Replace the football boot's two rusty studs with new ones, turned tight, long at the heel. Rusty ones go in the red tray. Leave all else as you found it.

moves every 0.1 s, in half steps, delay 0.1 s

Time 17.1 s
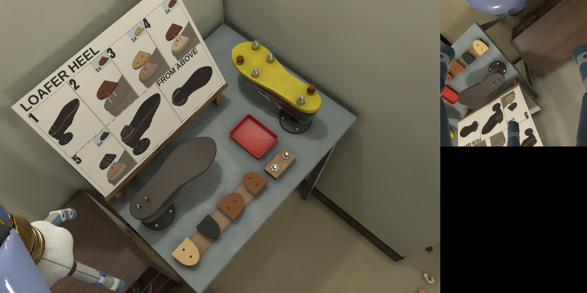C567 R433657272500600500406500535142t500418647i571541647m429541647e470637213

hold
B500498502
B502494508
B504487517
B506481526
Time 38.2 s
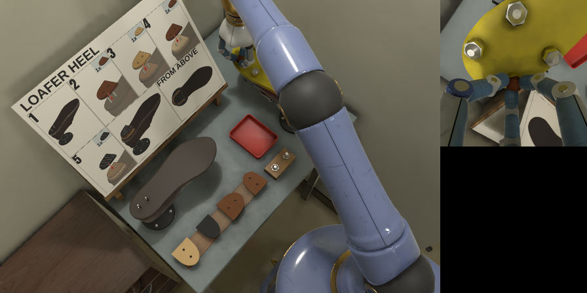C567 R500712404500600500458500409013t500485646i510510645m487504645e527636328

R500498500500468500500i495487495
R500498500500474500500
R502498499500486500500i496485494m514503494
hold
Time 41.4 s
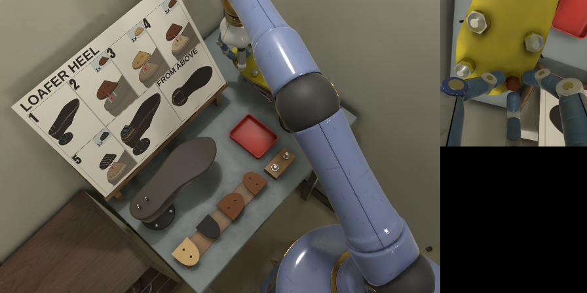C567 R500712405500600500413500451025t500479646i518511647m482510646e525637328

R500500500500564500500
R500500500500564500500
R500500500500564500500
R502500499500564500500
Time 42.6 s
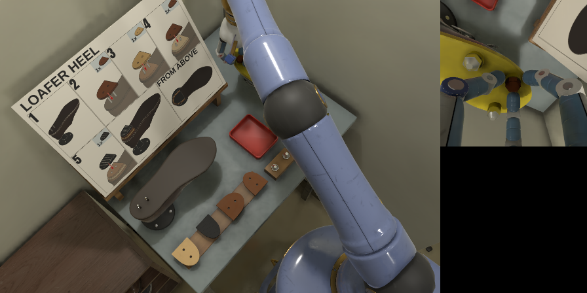C567 R501712404500600500432500574025t500479646i518511647m482510646e521639326

R500500500500562500500
R500500500500564500500
R501500502500564500500
R500500500500564500500
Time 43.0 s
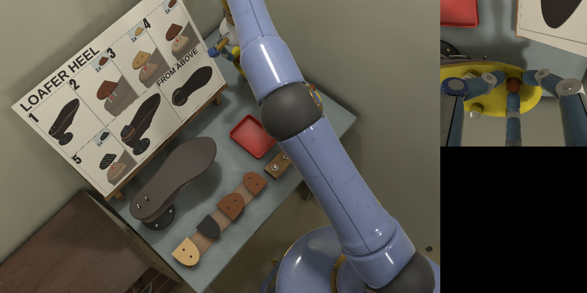C567 R501712404500600500472500596025t500479646i518511647m482510646e519640326

R502500499500564500500
R500500500500562500500
R500498500500550500500
R500498500500526500500
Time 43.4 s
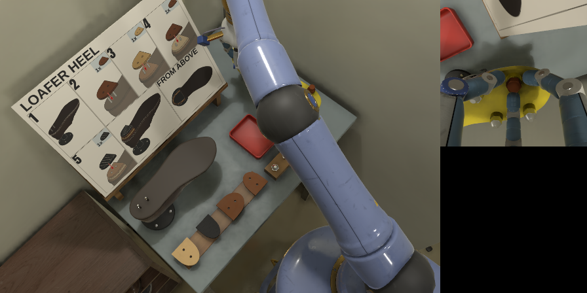C567 R501712404500600500517500599025t500479646i518511647m482510646e518641325

hold
hold
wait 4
Rt500504500i495497499m504498500
hold
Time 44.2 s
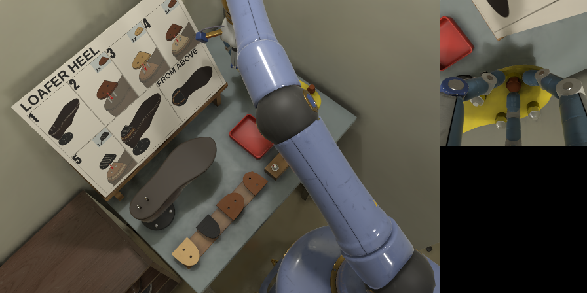C567 R501712404500600500523500597024t500480646i517511647m483510646e518641325

Rt500504500i496497500m504498500
Rt500504500i496497500m502499500
Rt500504500i501500500m500501500
Rt500501500i498499499m503499499
Rt500504497i493496496m508496496
Rt500507496i488493494m512493494
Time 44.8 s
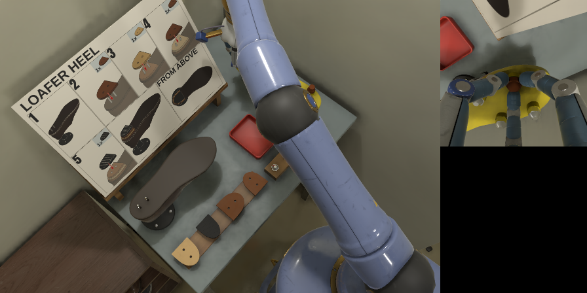C567 R501712404500600500523500597015t500485646i513507646m486508646e518641325

Rt500509496i487492493m513492493
Rt500508496
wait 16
R499500498500484500500
R499500498500454500500
R500500500500432500500
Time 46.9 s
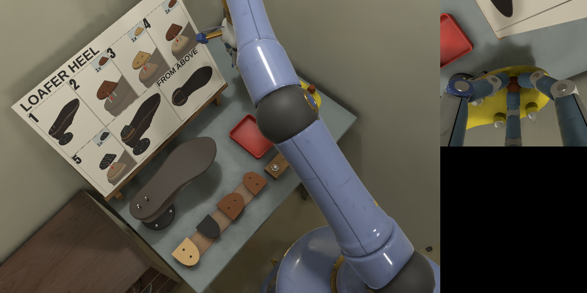C567 R501712404500600500509500600014t500485646i512508646m485507646e518640325

R500498500500424500500
R500498500500424500500i491492494m514496494
R500498500500422500500
R499498498500424500500i493489495m514500494
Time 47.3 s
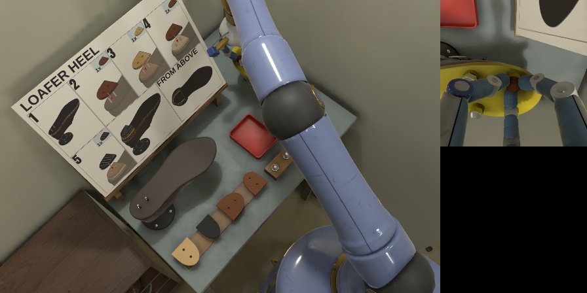C567 R501712404500600500456500590013t500486645i509510645m485503646e521639326

R499498498500424500500i495488495m515501494
R500498500500424500500i496487495m515503494
R500498500500422500500i497485495m516505494
R500498500500424500500
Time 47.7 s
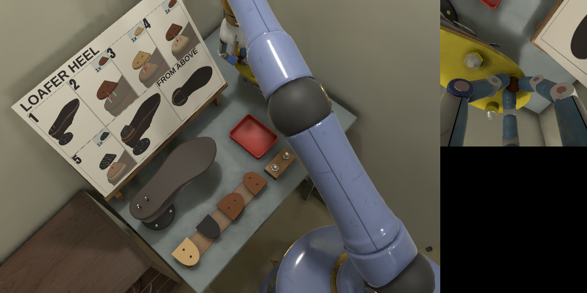C567 R501712405500600500415500553012t500486645i510509645m486503646e523638327

R499498498498424501500
R501498497498422501500i492489494m512499495
R502498499500424500500m509496496
R502498499500424500500
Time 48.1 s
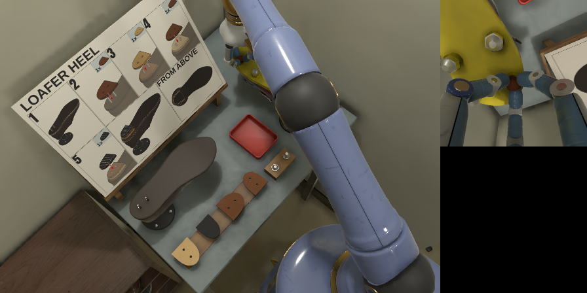C567 R501712405500600500400500501012t500485645i513506646m490509645e526637328

R502498499500424500500
R502500499500424500500i490491494m508496496
R502500499500424500500
R500498500500424500500
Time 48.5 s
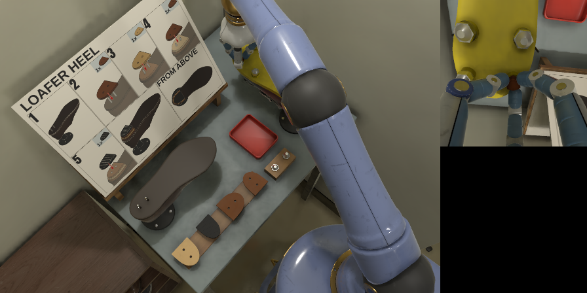C567 R500712405500600500414500448012t500485645i513506646m490508645e529636329

R500498500500424500500t500508496m507495495
R501500502500424500500
R501500502500424500500
R500498500500424500500i489491493m507495496
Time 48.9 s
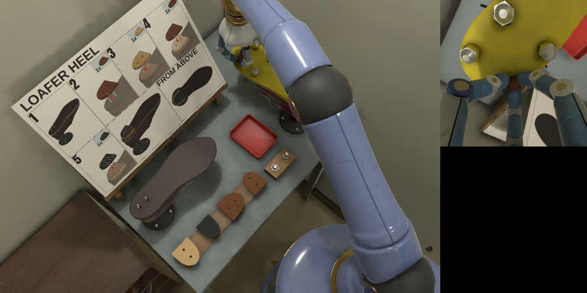C567 R500712404500600499455500411012t500485645i513506646m490508645e531636330

R500498500501424502500
R500498500501440502500m506494496
R501498502500470500500
hold
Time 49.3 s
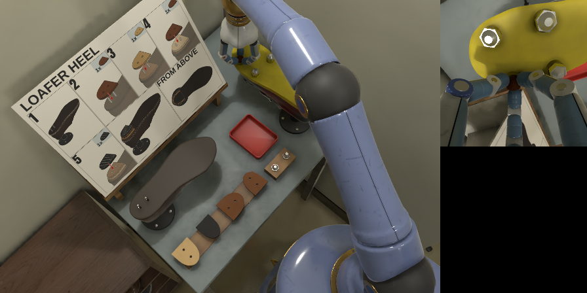C567 R500711404500600500493500400012t500485645i513506646m489508645e533635331

hold
R500500500500500500500
R500498500
hold
hold
R500496500i490491493m506494497
hold
R500500500
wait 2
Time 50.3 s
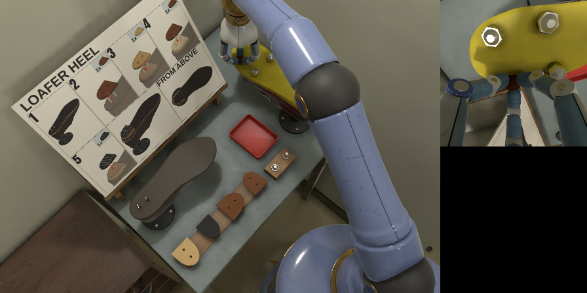C567 R500711404500600499494499400013t500485646i512507646m488507646e533635331

hold
hold
hold
Rt501508497i491493495m503495498
Rt501508497
hold
Rt500505498i492497496m507496496
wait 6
Rt500506497
Ri491495495m507495496
hold
Rm508495496
Ri492496496m507496496
Rt500502499i497498498m503498498
Rt500499500i501500500m499500500
Rt500499500i501501500
Rt500498500i501501500m498501500
Rt500498500i502501500m498501500
Rt500497500i502501500m497501500
Rt500498500i502501500m497501500
Ri502502500m497501500
Rt500499500i502502500
Rm498501501
